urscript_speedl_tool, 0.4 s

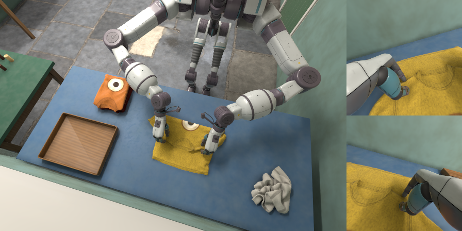R -68 1028 298, 22 96 -15, -47 -3 -88, 8, tips 22 38 153, 24 78 155, 8 55 93. L 155 1029 237, -26 97 -1, 7 3 100, 7, tips 21 -39 153, 23 -78 155, 9 -54 92. Base. Camera 1053, -2 92 40, 100 2 0

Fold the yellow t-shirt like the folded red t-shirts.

speedl(in_tool([0.001, -0.012, 0.000, 0.00, 0.00, 0.00]), a=5) # right
rq_move(255) # right
set_thumb([0.002, 0.020, -0.006]) # right
set_index([0.003, -0.021, -0.006]) # right
set_middle([0.001, 0.000, -0.006]) # right
speedl(in_tool([0.000, 0.012, -0.001, 0.00, 0.00, 0.00]), a=5) # left
rq_move(255) # left
set_thumb([0.003, -0.037, -0.010]) # left
set_index([0.005, 0.035, -0.009]) # left
set_middle([0.000, 0.001, -0.006]) # left
set_base([0.000, 0.000, 0.000])
